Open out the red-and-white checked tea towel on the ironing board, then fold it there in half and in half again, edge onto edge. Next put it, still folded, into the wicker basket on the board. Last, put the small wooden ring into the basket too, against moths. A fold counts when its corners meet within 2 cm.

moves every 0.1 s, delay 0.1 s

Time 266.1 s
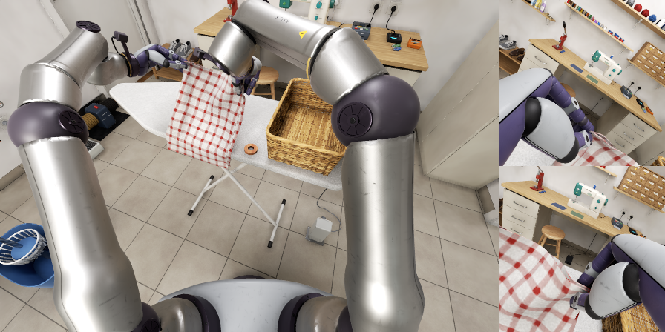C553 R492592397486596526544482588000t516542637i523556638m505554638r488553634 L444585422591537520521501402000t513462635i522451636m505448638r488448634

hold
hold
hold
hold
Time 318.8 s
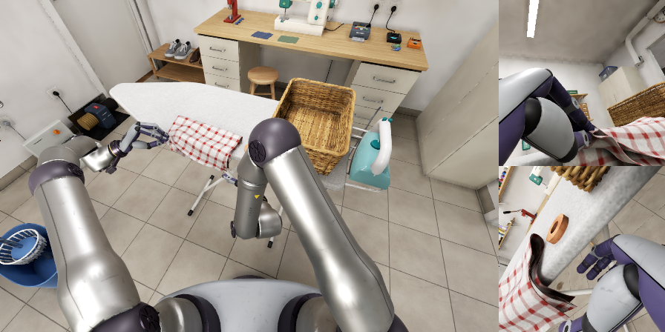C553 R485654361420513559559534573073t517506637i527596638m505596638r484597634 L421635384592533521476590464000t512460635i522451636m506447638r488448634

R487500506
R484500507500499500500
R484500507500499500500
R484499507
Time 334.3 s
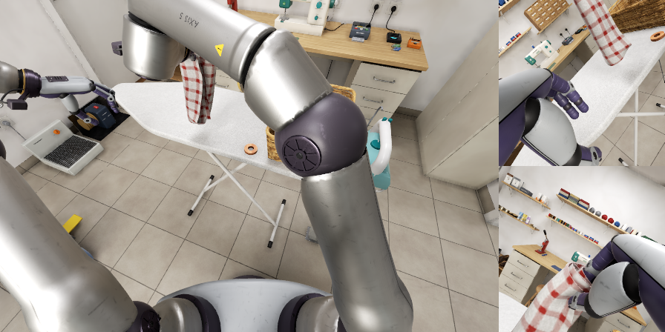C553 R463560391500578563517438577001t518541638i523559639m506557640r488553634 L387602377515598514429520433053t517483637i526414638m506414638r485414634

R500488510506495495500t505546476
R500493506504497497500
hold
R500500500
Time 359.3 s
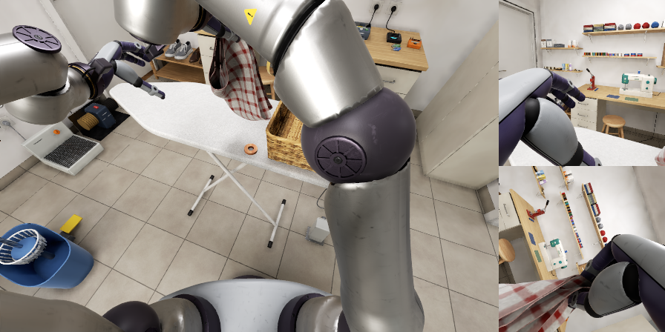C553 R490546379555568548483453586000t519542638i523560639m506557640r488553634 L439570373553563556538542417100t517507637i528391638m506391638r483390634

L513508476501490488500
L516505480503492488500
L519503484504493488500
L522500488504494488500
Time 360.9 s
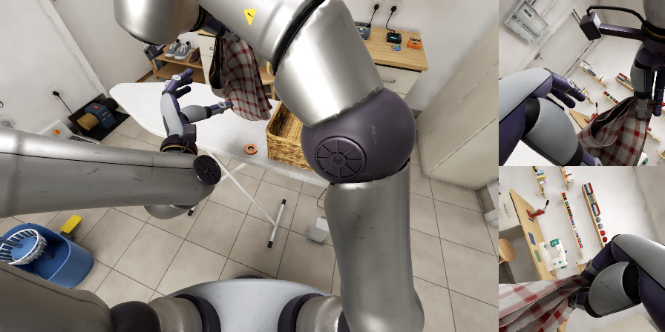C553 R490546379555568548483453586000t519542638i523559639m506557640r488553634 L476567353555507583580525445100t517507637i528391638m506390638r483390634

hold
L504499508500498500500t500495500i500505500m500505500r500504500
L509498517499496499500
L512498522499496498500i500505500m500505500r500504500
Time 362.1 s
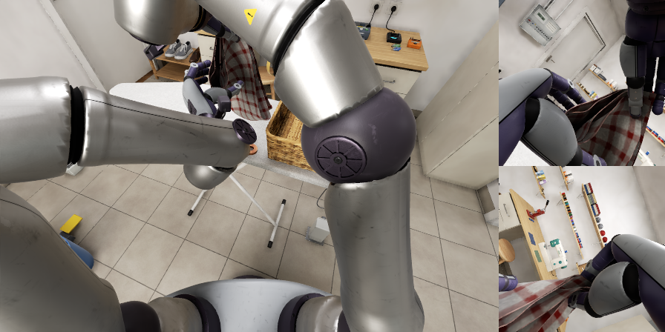C553 R490546379555568548483453586000t519542638i523559639m506557640r488553634 L482566367546507588586521453073t517495637i526406638m506406638r484402634

Lt500496500i500505500m500505500r500505500
Li500505500m500505500r500505500
Lt500496500i500505500m500505500r500505500
Lt500496500i500505500m500505500r500505500
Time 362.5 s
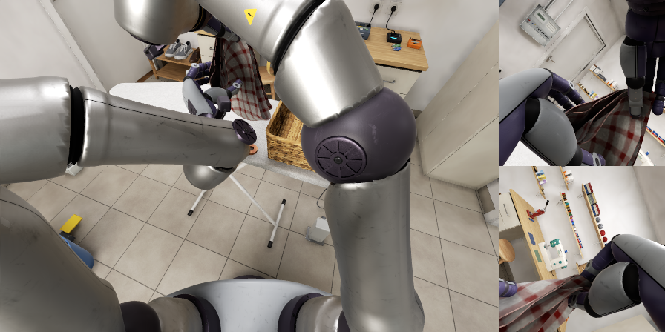C553 R490546379555568548483453586000t519542638i523559639m506557640r488553634 L482566367546507588586521453063t517491637i526413638m505412638r485408634

Lt500496500i500505500m500505500r500505500
Lt500496500i500505500m500505500r500505500
Lt500496500i500505500m500505500r500505500
Lt500495500i500505500m500505500r500505500
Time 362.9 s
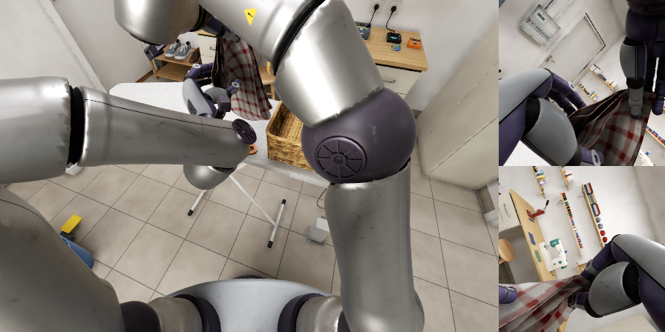C553 R490546379555568548483453586000t519542638i523559639m505557640r488553634 L482566367546507588586521453052t517487637i525419638m506418638r485415634

Lt500495500i500505500m500505500r500505500
Lt500495500i500505500m500505500r500505500
Lt500495500i500505500m500505500r500506500
Lt500495500i499505500m500505500r500506500
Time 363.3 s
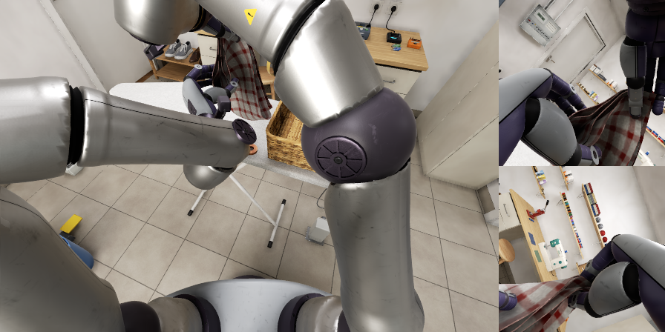C553 R490546379555568548483453586000t519542638i523559639m505557640r488553634 L482566367546507588586521453039t517481637i525425638m505425638r486421634

Lt500494500i499505500m500505500r501506500
Lt500494500i499505500m500505500r501506500
Lt500494500i499506500m500505500r501506500
Lt500494500i499506500m500505500r501506500
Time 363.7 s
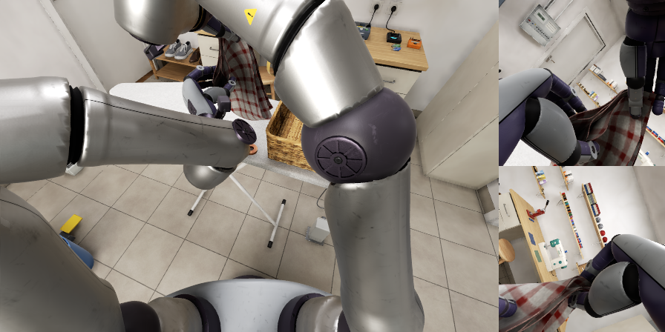C553 R490546379555568548483453586000t519542638i523559639m506557640r488553634 L482566367546507588586521453026t517474637i524432638m506431638r486429634

Lt499494500i499506500m500505500r501506500
Lt499494500i499506500m500505500r501506500
Lt500494500i499506500m500505500r501506500
Lt500493500i499506500m500505500r501506500
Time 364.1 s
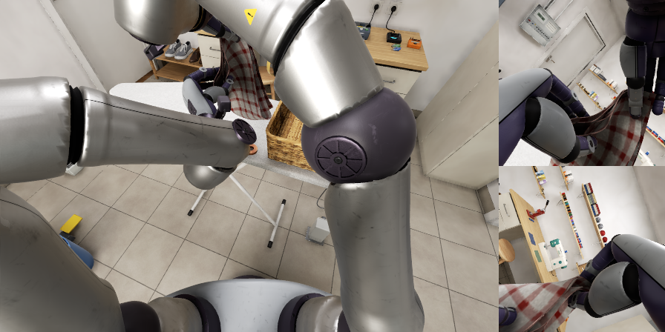C553 R490546379555568548483453586000t519542638i523559639m506557640r488553634 L482566367546507588586521453012t516467637i523439638m505438638r487437634

Lt500493500i499506499m500505500r501506500
Lt500493500i499506499m500505500r501506500
Lt500492499m500506499r501506499
Lt500495499i500504499m500502499
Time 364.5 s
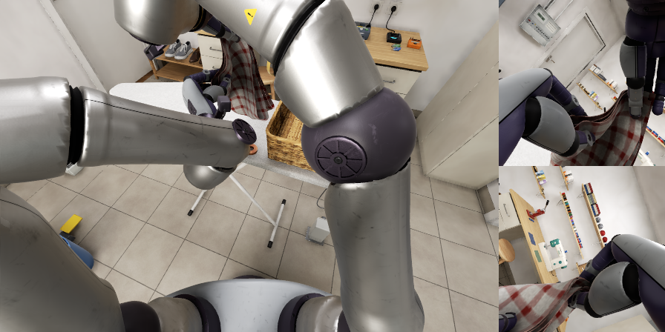C553 R490546379555568548483453586000t519542638i523559639m506557640r488553634 L482566367546507588586521453003t516462638i523443639m506443639r488444634

Lt502479493i499513495m500506497
Lt504464484i498522490m500510494r500501500
Lt506455477i498529486m500514492
hold
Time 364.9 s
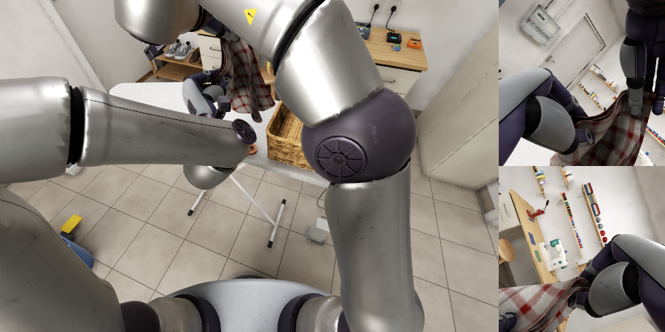C553 R490546379555568548483453586000t519542638i523559639m506557640r488553634 L482566367546507588586521453001t516460638i523443639m505444638r488446634

hold
hold
hold
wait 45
R499500501500500502500 L496499502501502502500
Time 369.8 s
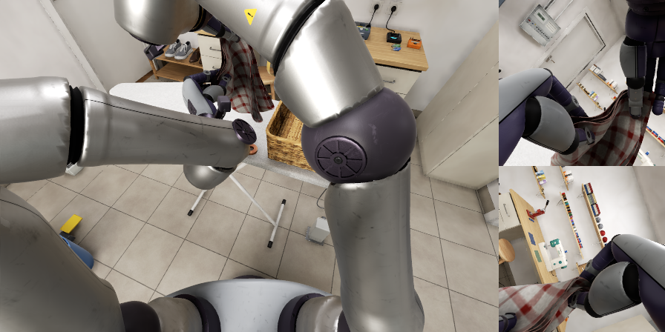C553 R490546379555568548483453586000t519542638i523559639m505557640r488553634 L482566367546507588586521453000t516460638i523443639m506444638r488446634

R498500502501499504500 L493500504502505505500
R498501502501499505500 L491501506503507506500
R499501502501499506500 L491501507504508507500
R498501503501499507500 L490500507504508508500
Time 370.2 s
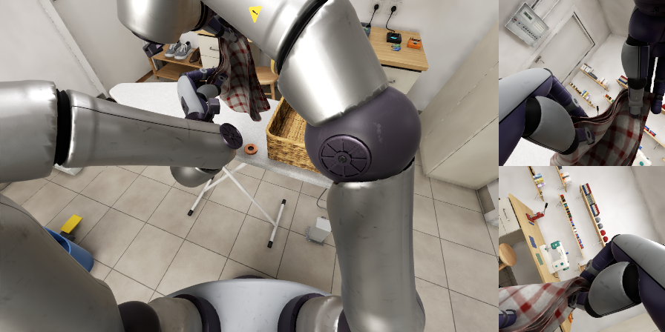C553 R489547380549571550486450586000t519542638i523560639m505557640r488553634 L479566369554508584579530447000t517460638i523443639m506444638r488446634

R499501504502499507500 L491500508504508508500
R499502504502499506500 L491500509504507507500
R500502504502500506500 L491501509504507507500
R500502505501499507500 L491500510504507508500
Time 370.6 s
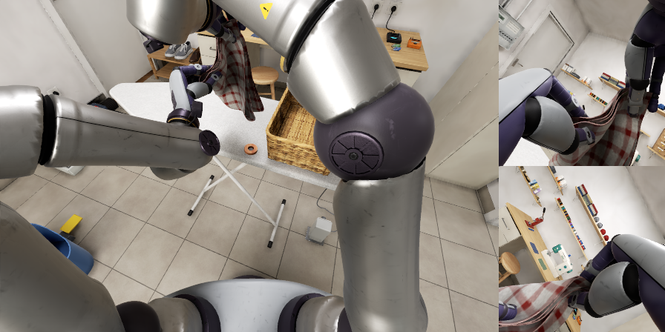C553 R488547382542574552490446584000t519542638i523560639m506557640r488553634 L476566373562510578568542440000t517460638i523443639m505444638r488446634

R500503506501499506500 L492500512504507508500
R501503506502499506500 L492500512504507508500
R500504506502499506500 L492500513503507508500
R501503506502499506500 L493499513503507508500
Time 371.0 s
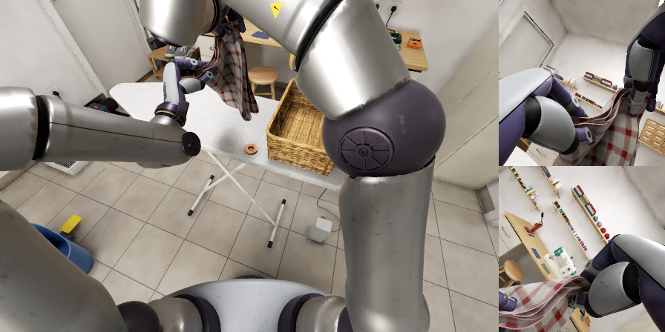C553 R488549385534576555494444582000t519542638i523560639m505557640r488553634 L473566378569514571556553436000t517460638i523443639m505444638r488446634

R501504507502499506500 L492499514504507508500
R502504508502499506500 L493499515504507509500
R501505508502500506500 L493499516503506509500
R501505508502500505500 L494498516503506508500
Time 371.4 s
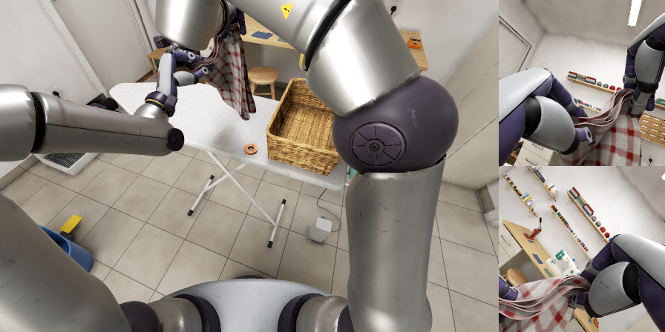C553 R488551388527577558498441581000t518542638i523560639m506557640r488553634 L470566384574520564541563434000t517460638i523443639m505444638r488446634

R502505509502499505500 L495498517503506509500
R502505510502499505500 L495498518503506509500
R502505509502499505500 L496497518503506509500
R502506510502499505500 L496498518502506509500
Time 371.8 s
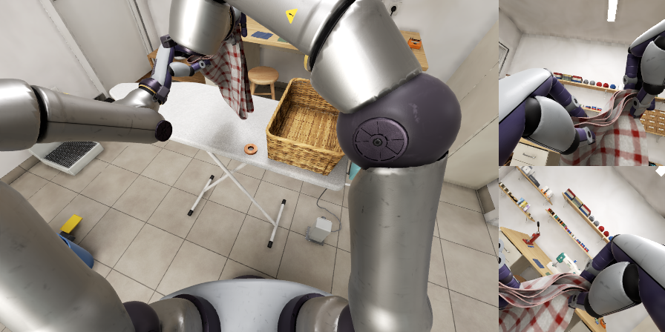C553 R489553392520577560502438579000t518542638i523560639m506557640r488553634 L468566392577527558526570433000t517460638i523443639m505444638r488446634

R503505510502499505500 L497497518502506509500
R502506511502499505500 L498497519502506509500
R503506511502500504500 L499497519503506510500
R503507512503500504500 L499498520502505510500
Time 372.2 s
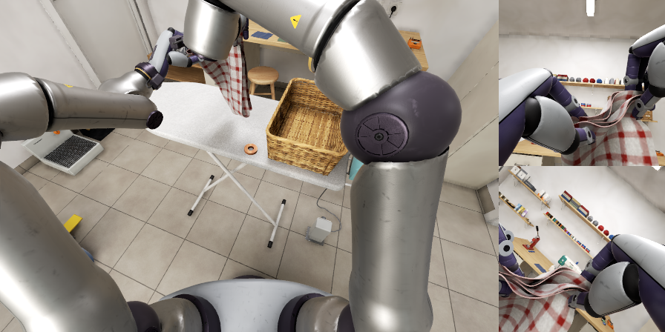C553 R490556397515577563505436577000t518542638i523560639m506557640r488553634 L467565399577537552509575434000t517461638i523443639m505444638r488446634

R503507512503499504500 L500497520502505509500
R503507513502499504500 L501497519502505509500
R503506513502499504500 L502498519502505510500
R503506513503499504500 L502497520501506510500
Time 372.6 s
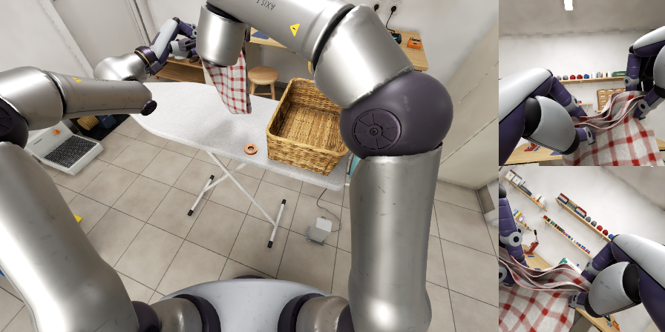C553 R491559403509575566508434575000t518542638i523560639m506557640r488553634 L468565408575547547493576436000t518461638i523443639m506445638r488446634

R504507513503500504500 L503498521501506509500
R504508514503500504500 L504499520501505509500
R504507515503499504500 L505499520501505510500
R504508515503499503500 L505498521501506510500
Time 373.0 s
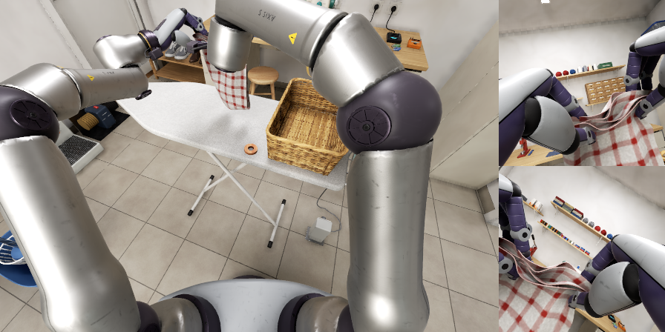C553 R492562409505572569512431572000t518542638i523560639m506557640r488553634 L469564416571557541476574438000t518461638i523443639m505445638r488446634

R504508515502499503500 L505500520501506509500
R504507513502499503500 L504500518501505508500
R504505511502500503500 L504500514501503507500
R501503506 L502501508501501504500
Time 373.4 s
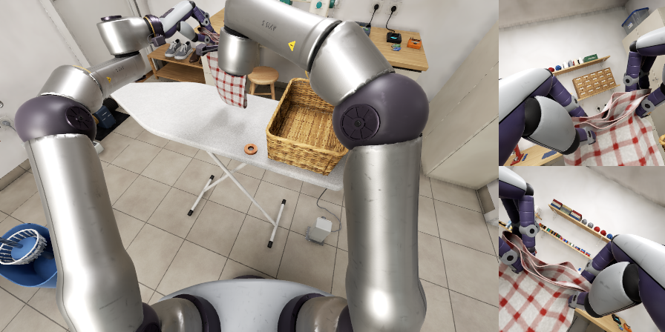C553 R494565415501570571514430570000t518542638i523560639m506557640r488553634 L471565424566566536462571440000t518461638i523443639m505445638r488446634

hold
L500499500500500500500
hold
hold
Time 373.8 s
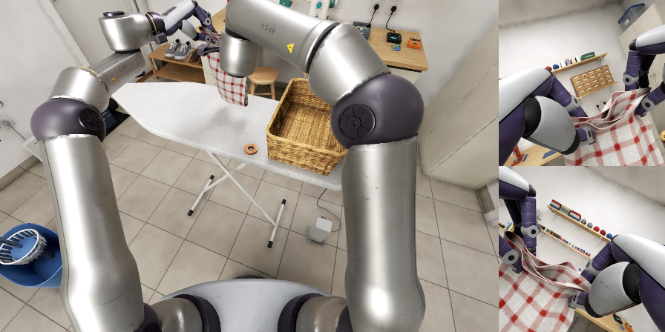C553 R494565415501570571515430569000t518542638i523560639m505557640r488553634 L471565424565567536461570441000t518461638i523443639m505445638r488446634

hold
hold
hold
hold
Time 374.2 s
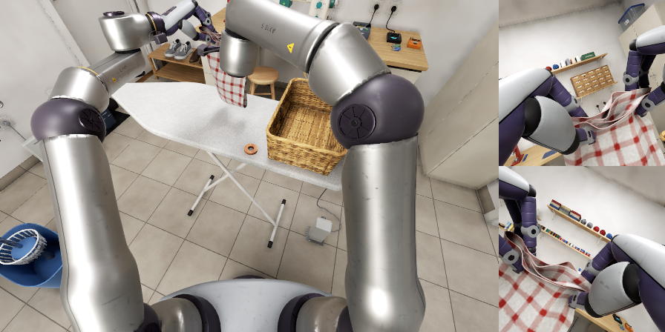C553 R494565415501570571515429569000t518542638i523560639m506557640r488553634 L471565424565567536461570441000t518461638i523443639m506445638r488446634

hold
hold
hold
hold
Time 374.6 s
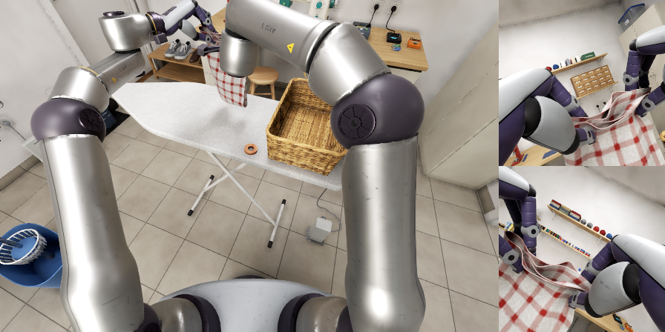C553 R494565415501570571515429569000t518542638i523560639m505557640r488553634 L471565424565567536461570441000t518461638i523443639m506445638r488446634

hold
hold
hold
hold
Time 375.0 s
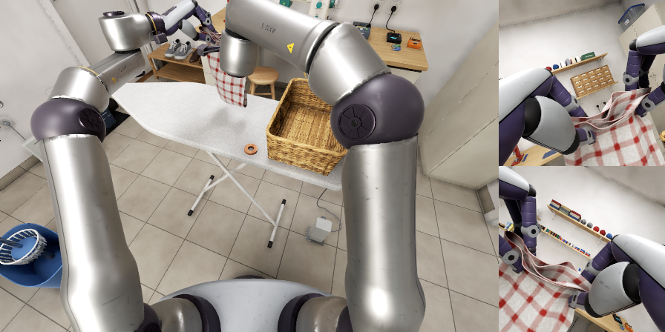C553 R494565415501570571515429569000t518542638i523560639m506557640r488553634 L471565424565567536461570441000t518461638i523443639m506445638r488446634

hold
hold
hold
hold
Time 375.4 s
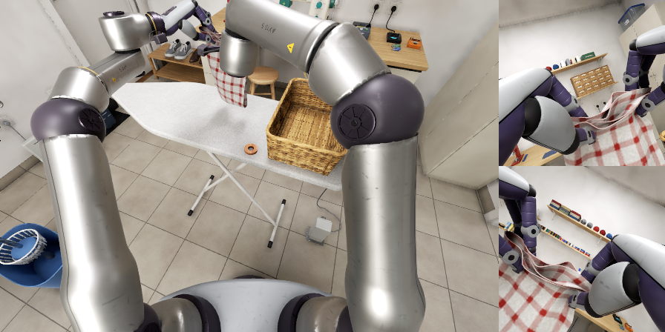C553 R494565415501570571515429569000t518542638i523560639m506557640r488553634 L471565424565567536461570441000t518461638i523443639m505445638r488446634

hold
hold
hold
hold
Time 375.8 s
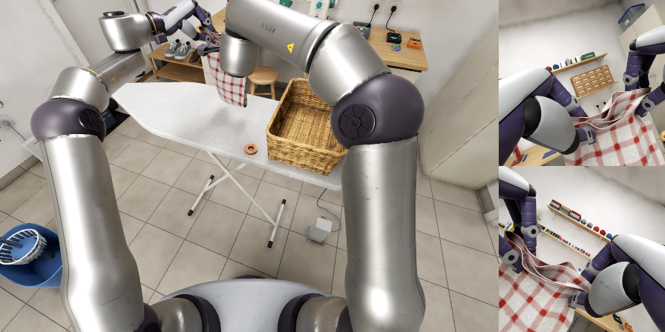C553 R494565415501570571515429569000t518542638i523560639m505557640r488553634 L471565424565567536461570441000t518461638i523443639m506445638r488446634

hold
hold
hold
hold
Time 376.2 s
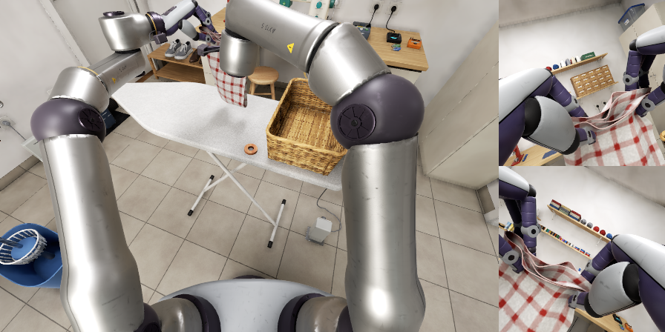C553 R494565415501570571515429569000t518542638i523560639m506557640r488553634 L471565424565567536461570441000t518461638i523443639m506445638r488446634

R503503507503500499500 L502503508503499500500
R505507515505501498500 L504507516506497499500
R507510521506502497500 L506510522507496499500
R508509522507502497500 L506509522508495500500
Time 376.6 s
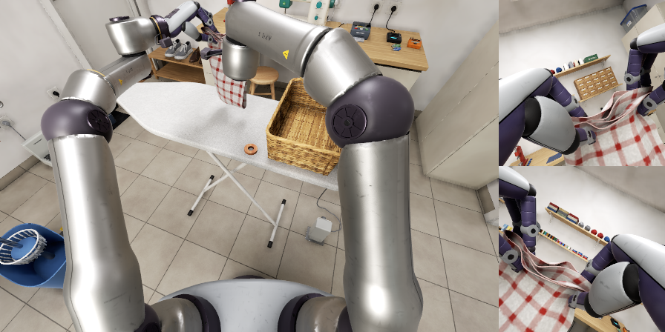C553 R496567421504566575513425565000t518542638i523560639m505557640r488553634 L473567430565563543464575445000t518461638i523443639m506445638r488446634

R508509520506502497500 L506510521508495500500
R506507516505502498500 L505507517507496500500
R503504510503501499500 L503504510
R501501503 L501501503501499500500
